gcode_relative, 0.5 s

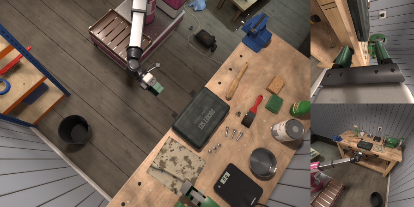R 666 703 71, 0 99 -17, 0 17 99, 63. Camera 1005 840 1081, -26 -10 -96, -64 76 9

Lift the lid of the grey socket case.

G91 G1 X-29.0 Y58.0 Z-9.0 A7.2 B-0.4 C-0.1 S60.0
